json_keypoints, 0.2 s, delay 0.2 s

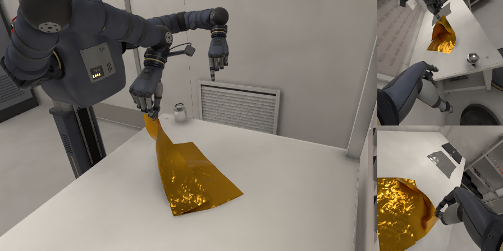R 429 -117 1027, 0 -2 -100, 8 -100 2, 0, tips 16 40 123, 17 53 124, 7 45 63, -10 43 56, -22 42 51. L 430 290 1018, -1 0 -100, -35 94 0, 72, tips 15 12 123, 15 -106 124, 6 -44 74, -10 -40 66, -21 -39 60. Camera 884 -657 1381, -46 74 -49, 87 49 -8
{"right": {"points": [429.2, -114.4, 1147.2, 428.4, -107.3, 1027.0, 430.1, -127.2, 1027.4], "thumb": [15.6, 39.6, 123.4], "index": [16.8, 52.6, 124.2], "middle": [6.5, 45.0, 62.6], "ring": [-10.0, 43.5, 55.6], "little": [-21.9, 42.0, 50.7]}, "left": {"points": [431.3, 289.6, 1138.4, 414.3, 332.5, 1018.5, 446.0, 246.6, 1018.3], "thumb": [14.5, 11.7, 122.8], "index": [15.1, -105.9, 123.6], "middle": [6.4, -43.9, 74.1], "ring": [-10.0, -40.1, 66.1], "little": [-21.4, -38.8, 59.7]}}

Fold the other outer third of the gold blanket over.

{"right": {"points": [415.0, -122.8, 1167.4, 414.2, -107.2, 1048.0, 414.9, -127.2, 1047.1], "thumb": [19.4, 71.1, 107.0], "index": [22.6, 23.7, 107.3], "middle": [6.5, 45.1, 62.6], "ring": [-10.2, 43.7, 55.4], "little": [-21.5, 42.0, 50.8]}, "left": {"points": [431.4, 290.0, 1138.5, 414.5, 332.7, 1018.6, 446.2, 247.1, 1018.4], "thumb": [14.6, 11.8, 122.8], "index": [15.1, -105.5, 123.8], "middle": [5.6, -43.9, 73.8], "ring": [-10.3, -40.2, 65.7], "little": [-21.1, -38.8, 59.7]}}
